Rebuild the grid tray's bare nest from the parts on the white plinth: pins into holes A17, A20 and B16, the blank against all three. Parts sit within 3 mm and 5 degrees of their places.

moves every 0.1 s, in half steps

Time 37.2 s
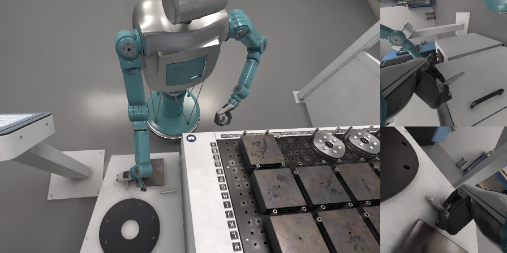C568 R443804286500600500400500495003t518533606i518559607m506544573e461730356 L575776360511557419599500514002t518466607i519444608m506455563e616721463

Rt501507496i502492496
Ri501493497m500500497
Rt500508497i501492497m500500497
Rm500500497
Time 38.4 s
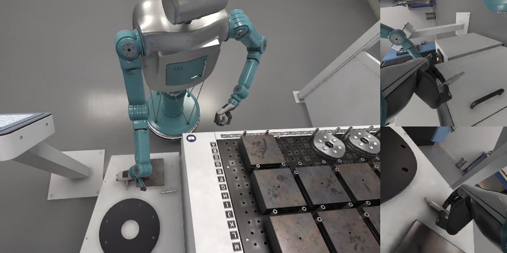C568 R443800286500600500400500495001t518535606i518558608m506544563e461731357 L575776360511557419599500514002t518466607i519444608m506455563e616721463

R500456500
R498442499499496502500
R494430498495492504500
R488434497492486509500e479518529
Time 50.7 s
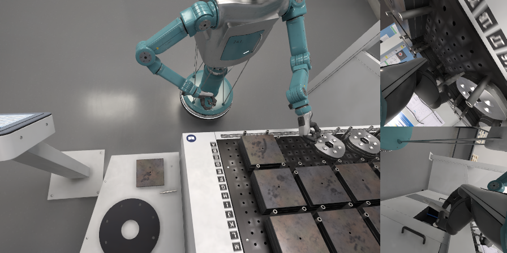C568 R560779389543557430585500553002t518534606i518557608m506545563e466704421 L663704319585525453550493586002t518466606i519444608m506455563e664706425

hold
L499506497
hold
hold
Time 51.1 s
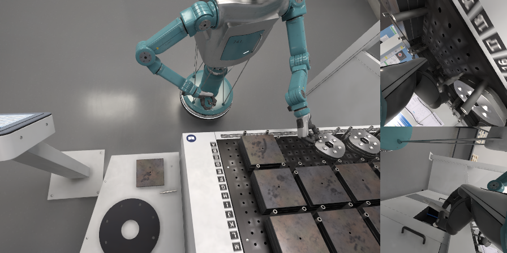C568 R560779389543557430585500553002t518534606i518557608m506545563e466704421 L663707318584525453550493586002t518466606i519444608m506455563e663706425

hold
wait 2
L501504498
L501510496
L499512494
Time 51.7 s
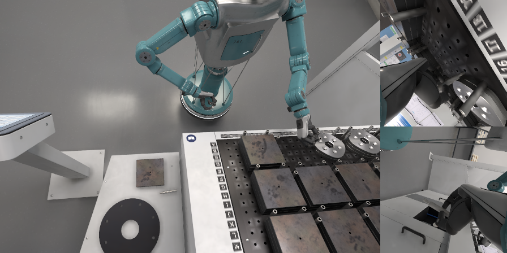C568 R560779389543557430585500553002t518534606i518557608m506545563e466704421 L663708318584525453550493586002t518466606i519444608m506455563e663706425

L499508494
L501504496
L501502496498500499500
L499500494
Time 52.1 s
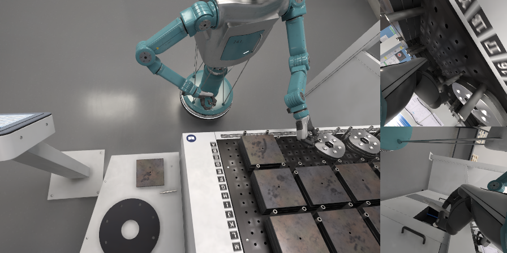C568 R560779389543557430585500553002t518534606i518557608m506545563e466704421 L663709317585525453550493586002t518466606i519444608m506455563e662706424

L499500497496500499500
L501500503487502501500
L502502508482502502500
L501502510479502503500
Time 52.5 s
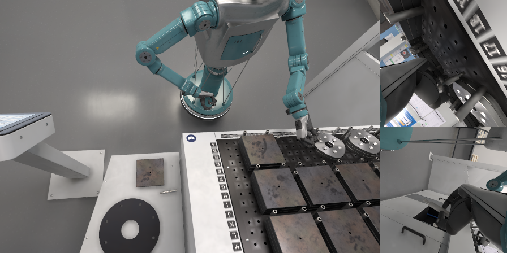C568 R561779389543557430585500553002t518534606i518557608m506545563e466704421 L663709317584521450551502586002t517466606i519444608m506455563e663708426

L500502512477500502500
Rt499507497i502491493 L501502513476500501500
L502504511478502500500
L502504508483502501500
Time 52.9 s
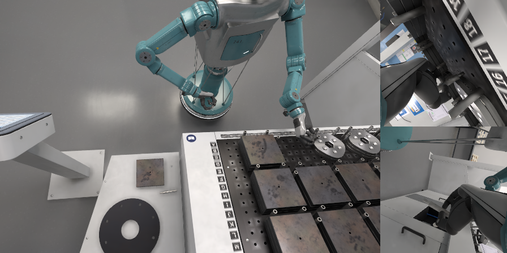C568 R560779389543557430585500553002t517534607i519557607m506545563e466704420 L663709319583514446552515584002t517466606i519444608m506455563e664714431

L500504507487500501500
L499504504490500501500
L499504504490500501500
L501506503493500500500
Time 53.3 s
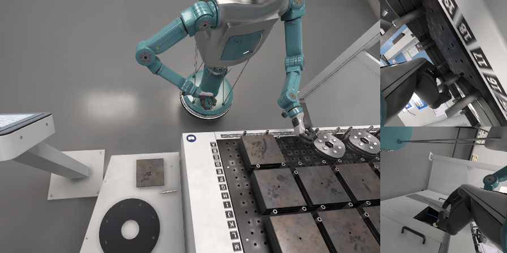C568 R560779389543557430585500553002t517534607i519557607m506545563e466704420 L663710320583510445552522583002t517466606i519444608m506455563e664716433

L502506501493500500500t502492497
L502504501
hold
hold
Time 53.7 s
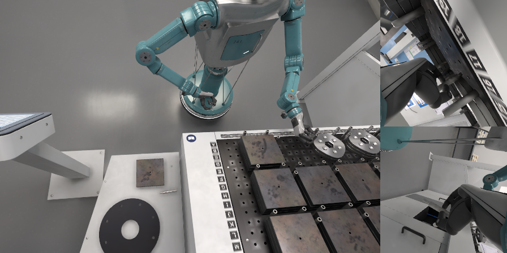C568 R560779389543557430585500553002t517534607i519557607m506545563e466704421 L663711321583509445552524582002t519466607i519444608m506455563e664717434

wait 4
L499504497
L499508497
L499512494
L501512496
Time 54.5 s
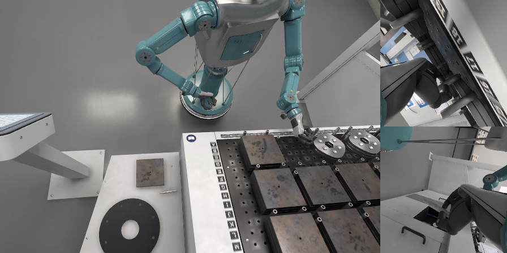C568 R560779389543557430585500553002t517534607i519557607m506545563e466704421 L663712320583509445552524582002t519466607i519444608m506455563e663717433

L499508497
hold
hold
Lt500494497i502507496
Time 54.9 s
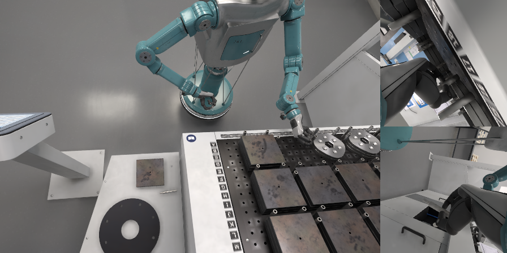C568 R560779389543557430585500553002t517534607i519557607m506545563e466704421 L663713320583509445552524582002t519467607i519444607m506455563e663718433

Lt500498499i501502499
Lt500501500i500499500
Lt500502500
Lt500502500i499498500
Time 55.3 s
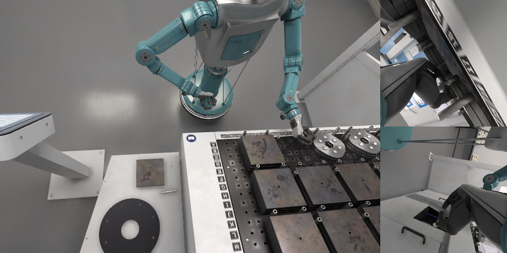C568 R560779389543557430585500553002t517534607i519557607m506545563e466704421 L663713320583509445552524582004t519468607i519443608m506455563e663718433

Lt500503500i499497500
Lt500506501i499493500m500500502
Lt499509501i499491500m500501506
Lt499506500i499492500
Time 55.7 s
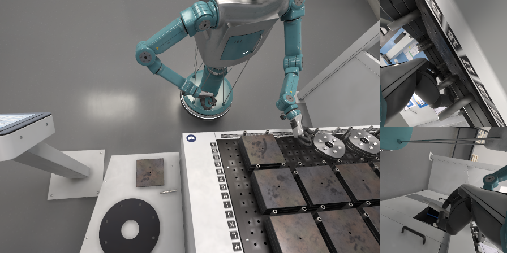C568 R560779389543557430585500553002t517534607i519557607m506545563e466704421 L663713320583509445552524582015t518476608i518435608m506456566e663718433

Lt498501499m500500506
Lt499498499m500500506
Lt499498499
Lm500500503
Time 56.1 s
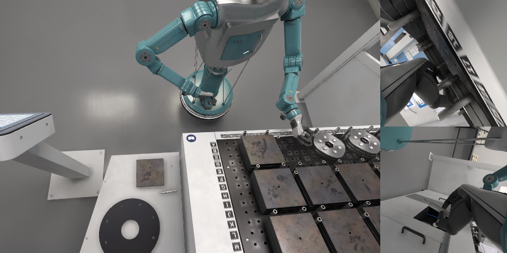C568 R560779389543557430585500553002t517534607i519557607m506545563e466704421 L663713320583509445552524582015t517474606i517432608m506456573e663718433

hold
L502498501m500500501
L500482507
L498462513e519492500
L500448519
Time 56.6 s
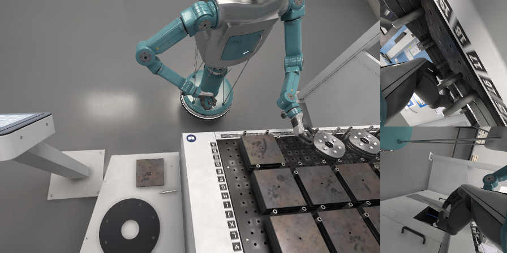C568 R560779389543557430585500553002t517534607i519557607m506545563e466704421 L663710321583509445552524582015t517474606i517432608m506456574e664717433

L498446525
L496454546
L492470567502502501500
L487496582506510502500
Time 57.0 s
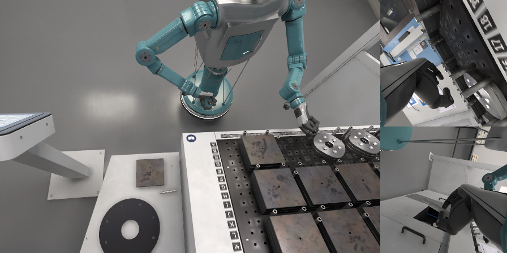C568 R560779389543557430585500553002t517534607i519557607m506545563e466704420 L662701328583509445552524582015t517474606i517432608m506456574e670718437

L481520588512518500500
L478542584516524501500
L478554577518528502500e558510569
L480562571519530503500e560500568
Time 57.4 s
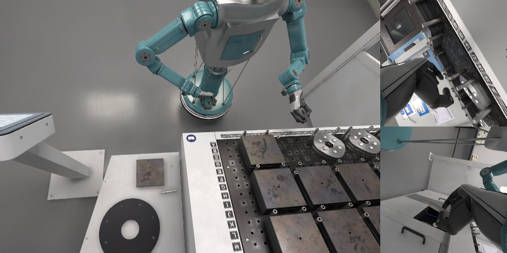C568 R560779389543557430585500553002t517534607i519557607m506545563e466704420 L657708347573516433565517574015t517474606i517432608m506456574e680723451

L484566568521530504500
L487572568521530504500
L489576567519532503500
L492582564519532503500
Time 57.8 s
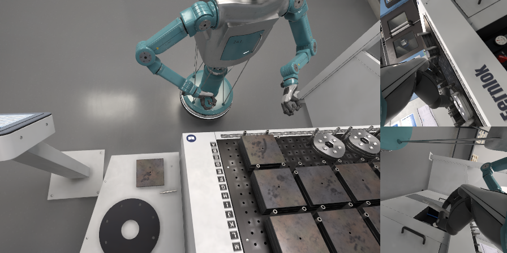C568 R560779389543557430585500553002t517534607i519557607m506545563e466704420 L654720359558527423578509562015t517474606i517432608m506456574e692721466

L493586562521530504500
L495586562519530503500
L499588559519530503500
L503590557518528502500
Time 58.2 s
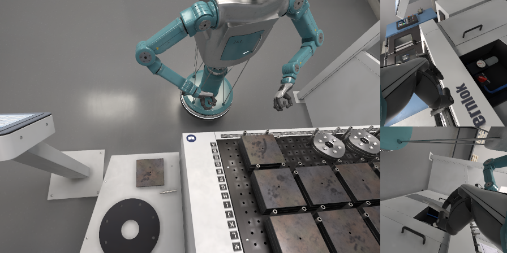C568 R560779389543557430585500553002t517534607i519557607m506545563e466704420 L652740373538540417591503542015t517474606i517432608m506456574e700715479

L504590555518526502500
L507590555518526502500
L511588553517524504500
Ri502492495 L513584549515522503500
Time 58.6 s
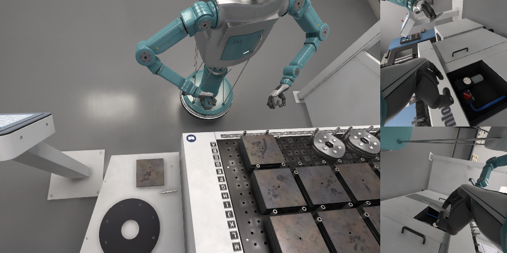C568 R560779389543557430585500553002t517534607i519557607m506545563e466704421 L652759384522551416597501525015t517474606i517432608m506456574e705710485

L512576544513520502500
L511558534511516502500
L508542524509510501500
L506522513504506501500
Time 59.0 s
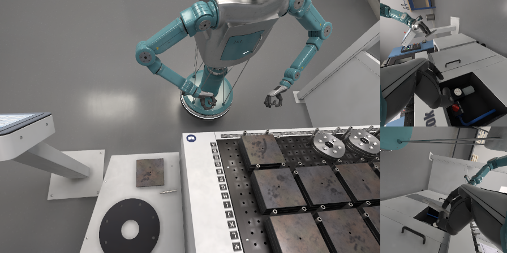C568 R560779389543557430585500553002t517534607i519557607m506545563e466704421 L654771391512556418599501515015t517474606i517432608m506456574e706707485

hold
hold
L500500500
hold
R506492494499502497500
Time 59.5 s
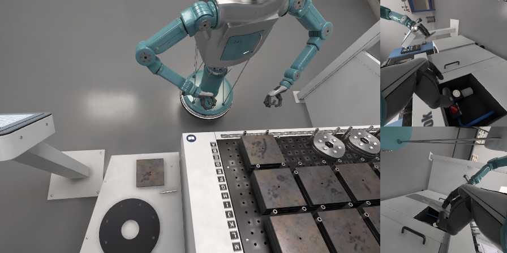C568 R560779389543557430585500553002t517534606i520557607m506545563e466704421 L654773392510558419599500513015t517474606i517432608m506456574e707707485

R518478483497506491500t502507497
R531460470495510482500
R544446459494514477500
R550434449493518474500
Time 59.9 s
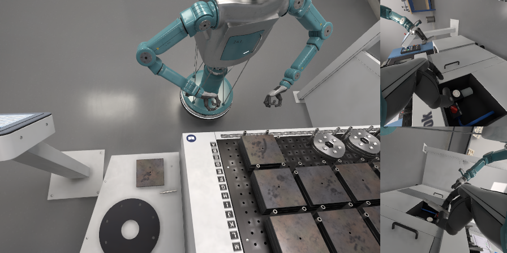C568 R566772383544550426588492547002t518534607i520557607m506545563e467706421 L654773392510558419599500513015t517474606i517432608m506456574e707707485

R553426444491520470500
R554422442491522470500
R554422442491522470500e540566545
R547426450493522474500e554578564
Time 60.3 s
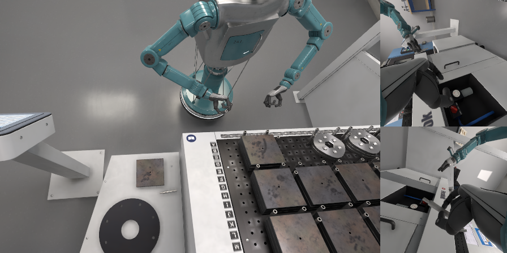C568 R576758372542538418591478536002t518534607i520557607m506545563e473717428 L654773392510558419599500513015t517474606i517432608m506456574e707707485

R538432456493520478500e545552527
R532440461495518482500
R536436456495518485500
R544428455495522485500
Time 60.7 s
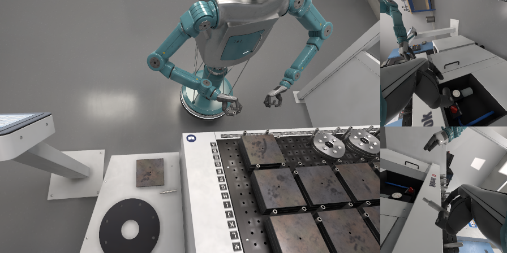C568 R584744363535529411591466525002t518534607i520557607m506545563e481723426 L654773392511558419599500513015t517474606i517432608m506456574e706707485

R551418452495526485500
R557414454498526489500
R559412457501524496500
R564414461501524503500
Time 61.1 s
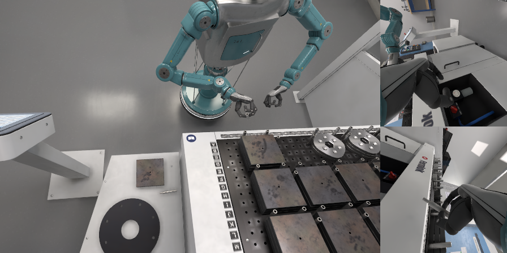C568 R596724351519524405590458507002t518534607i520557607m506545563e494726412 L654773392511558419599500513015t517474606i517432608m506456574e706707485

R569416464501524510500
R576418468501522517500
R575422473501520524500e629472424
R570430474500520529500e626460432
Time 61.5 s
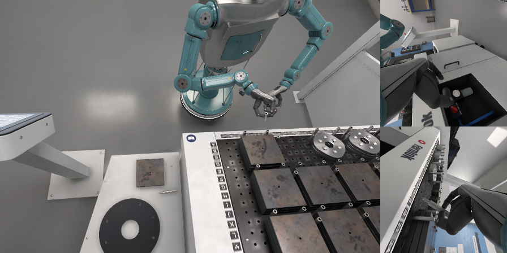C568 R610707344501526403594468492002t518534607i520557607m506545563e518724396 L654773392511558419599500513015t517474606i517432608m506456574e706707485

R564440475500518533500
R557450475499516535500
R547456476498516537500
R541462474498514537500
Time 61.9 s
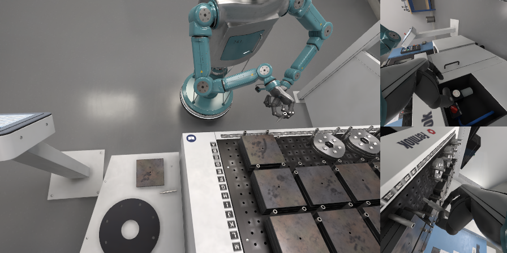C568 R621696339482522404598492480002t518534607i520557607m506545563e541714387 L654773392511558419599500513015t517474606i517432608m506456574e707707485

R535468473497514534500
R526474472496512531500
R519480474497510527500
R513486480497508519500
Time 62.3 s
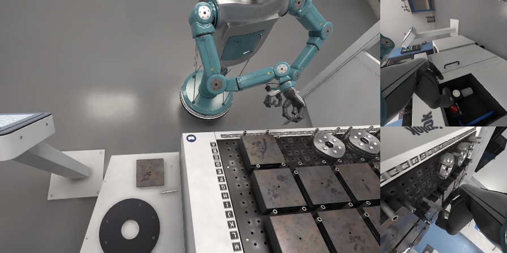C568 R627690334469514406595514471002t518534607i520557607m506545563e553704384 L654773392511558419599500513015t517474606i517432608m506456574e707707485

R508492488498506513500
R503496495
hold
hold
hold
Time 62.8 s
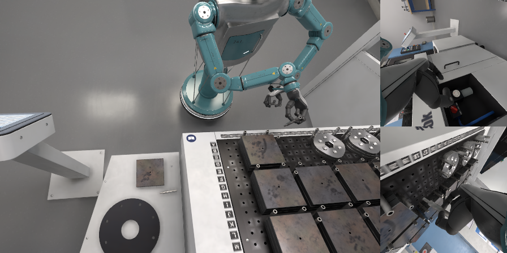C568 R628689332466511407593519469002t518534607i520557607m506545563e556701384 L654773392510558419599500513015t517474606i517432608m506456574e707707485

hold
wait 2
R500518493497498501500
R502536487496498499500
R503554481493498500500
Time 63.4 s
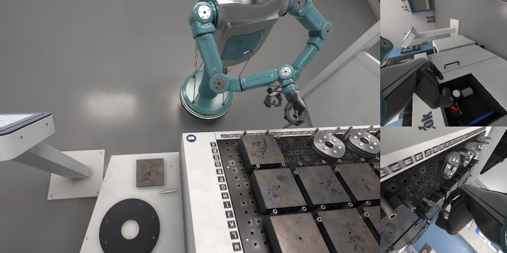C568 R628693331467510406593519469002t518534607i520557607m506545563e554703384 L654773392510558419599500513015t517474606i517432608m506456574e707707485

R504562479493498500500
R503566478492498502500
R503560478
R502548482
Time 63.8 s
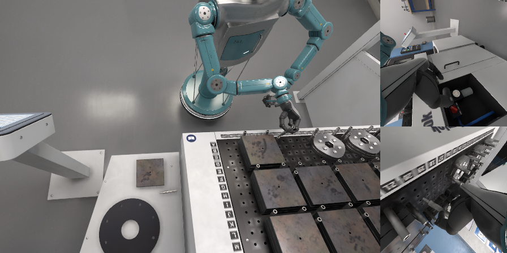C568 R628704327467505406593518469002t518534607i520557607m506545563e552708386 L654773392510558419599500513015t517474606i517432608m506456574e707707485

R500534488
R499518494
hold
hold
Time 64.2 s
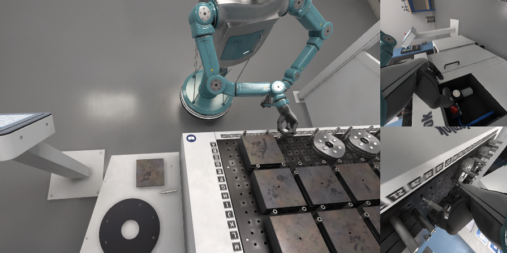C568 R628710324468505406593518469002t518534607i520557607m506545563e552710387 L654773392510558419599500513015t517474606i517432608m506456574e707707485

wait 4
R502504497
R502510494502500501500
R502512494503500502500t501508496
R502508494
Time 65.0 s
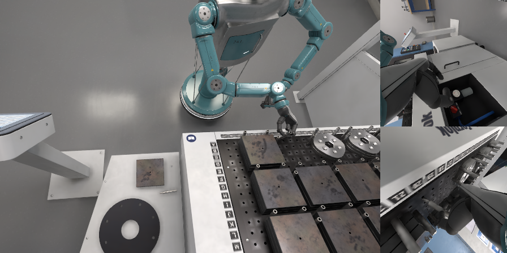C568 R629712323468506406593519469002t518534607i520557607m506545563e552710387 L654773392510558419599500513015t517474606i517432608m506456574e707707485

R503504495
R503502495
R502502497
R502500497498500496500e499496497
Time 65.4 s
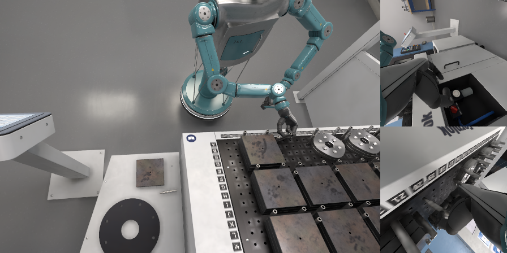C568 R629712322468506406593519469002t518534606i520557607m506545563e553709387 L654773392510558419599500513015t517474606i517432608m506456574e707707485

R499500502493498493500e491502499
R497500505488496490500
R493502507485494486500
R492502509482494483500
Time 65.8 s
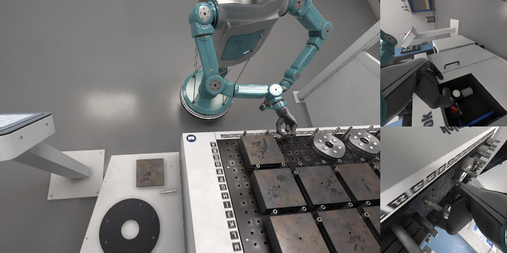C568 R629712323470501405595510470002t518534606i520557607m506545563e550711388 L654773392510558419599500513015t517474606i517432608m506456574e706707485

R492504509482496483500
R492504509484496485500
R494504506488496490500
R495504504489496491500
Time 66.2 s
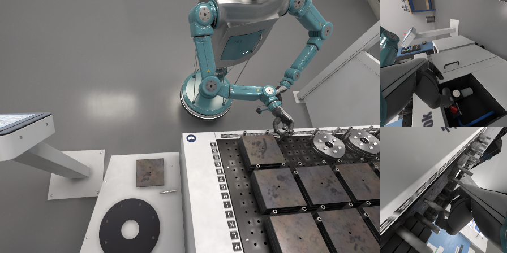C568 R627713325473494404596497473002t518534606i520557607m506545563e546715389 L654773392510558419599500513015t517474606i517432608m506456574e706707485

R495504504491498492500
R496504502493498493500
R497504501493498496500
R497506501
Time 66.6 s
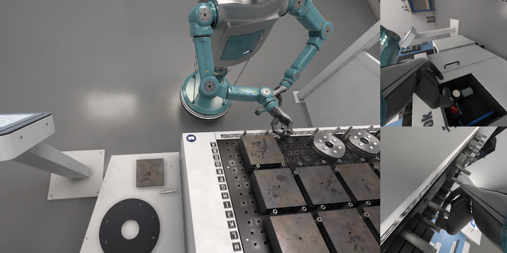C568 R626713325474490404596491475002t518534606i520557607m506545563e544716390 L654773392510558419599500513015t517474606i517432608m506456574e707707485

R497506501498500499500
hold
R500500500
hold
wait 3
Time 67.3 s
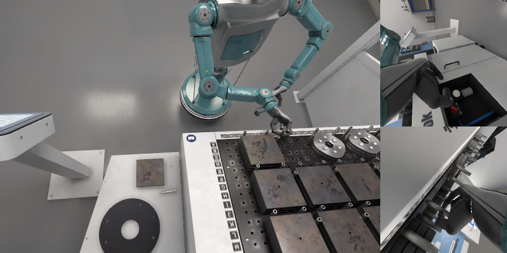C568 R626714325474489404596490475002t519534606i520557607m506545563e544716390 L654773392510558419599500513015t517474606i517432608m506456574e707707485

R501504498
R501508496
R501510496
R501510496
